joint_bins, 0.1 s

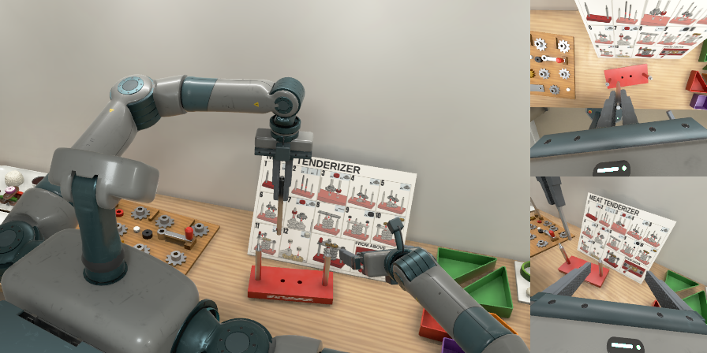R joints 100 77 -104 128 -113 30 -155, 608 -274 228, 65 53 -54, 63 -78 0, 128. L joints 108 10 -90 82 -73 96 -83, 610 -32 300, 0 1 -100, 40 -92 -1, 12. Torso joints 734. Base. Camera -460 -565 1169, 73 39 -57, 49 -87 2

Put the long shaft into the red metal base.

128 128 128 128 128 128 128 255 124 128 126 131 124 124 130 0 128 128 128 128
